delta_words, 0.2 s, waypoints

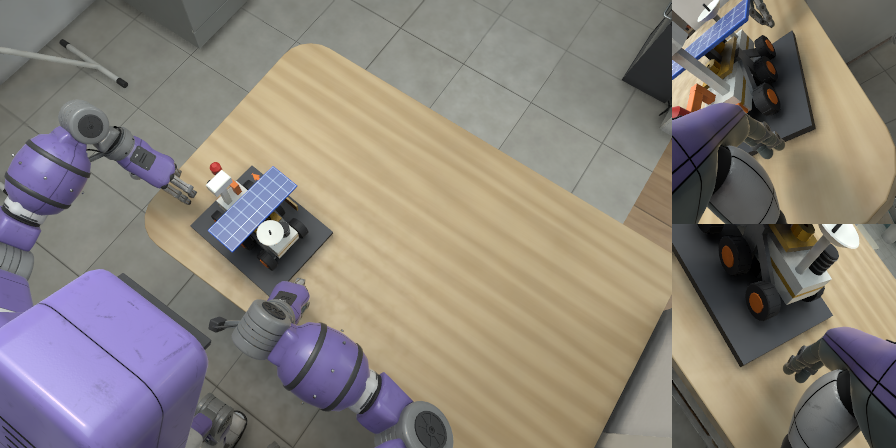R -90 1002 170, 2 97 -25, 28 24 93, 96, tips 15 -12 123, 23 106 124, 6 106 125, -10 40 66. L -360 1003 449, -4 99 11, -91 -8 40, 96, tips 15 12 123, 23 -106 124, 6 -106 125, -10 -40 67. Base. Camera 1058, 0 94 34, 100 0 0

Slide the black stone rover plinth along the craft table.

R left 4 down 5 near 1 tipaway 0t500500500i500500500m500500500r499499500 L right 1 down 11 near 2 cw 1t500500500i499500500m500500500r499500501 B500500500
